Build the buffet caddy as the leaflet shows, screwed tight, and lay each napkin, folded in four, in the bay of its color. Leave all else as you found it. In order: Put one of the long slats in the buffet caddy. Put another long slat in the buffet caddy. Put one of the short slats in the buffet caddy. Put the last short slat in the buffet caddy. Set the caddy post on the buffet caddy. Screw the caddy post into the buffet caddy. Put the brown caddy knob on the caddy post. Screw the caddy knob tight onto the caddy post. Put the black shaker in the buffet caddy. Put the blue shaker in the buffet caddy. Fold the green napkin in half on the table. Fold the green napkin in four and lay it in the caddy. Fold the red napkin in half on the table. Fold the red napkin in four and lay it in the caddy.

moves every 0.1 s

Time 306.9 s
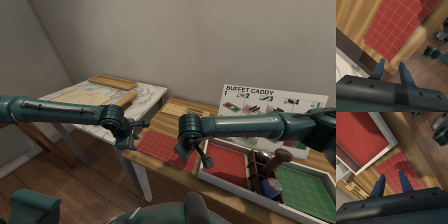C538 R521607317513596524425526439037e587546291 L463607328510596525502525403039e387534298

R502500517496516507500 L505501499493485498500
R502500517497516507500 L505501499493485498500
R501500516497516506500 L506501500494484498500
R501500517496516505500 L506501500496483499505
R500501517496516504500 L506502500496483499500
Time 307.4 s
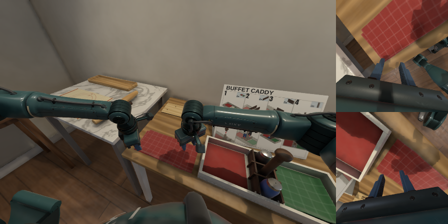C538 R522607326508599514408512463041e587549291 L466608328507598517531514406044e391534302

R500502518496516503504 L507502499496484499497
R499503518496516503500 L508503499496484499500e511498509
R498503518496516503500 L508504499496483499500e512497509
R496504518496516503497 L510504499496483499500
R495505517495517503500 L511504498496484499500
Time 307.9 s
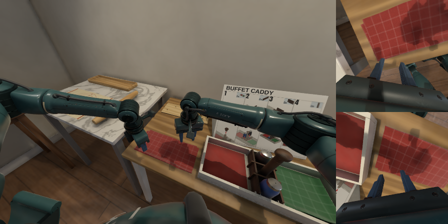C538 R522609335505600505401506488045e582551293 L469609328504599512557507418041e397534307

R492505516495517503500 L512505498496484499500
R490506514496516503500 L514506498496484499500
R486507512497516502500 L516507498496483499500
R482508511497517502500 L520508497497483499500
R472512512498517502500 L529512495498483499500
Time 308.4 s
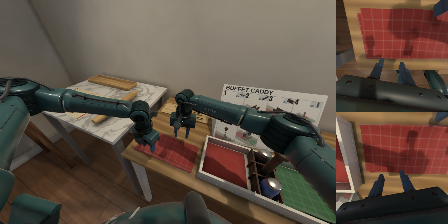C538 R516612342500600496402501519042e571554296 L477612327503600505579501439041e405536312

R465517513500517501500 L537516493499484500500e537507518
R470520510501513500500 L532519494500488500500
R480520506501508500500 L520519497501492500500
R491515504501504500500 L509515499
R496510502 L503511499500498500500
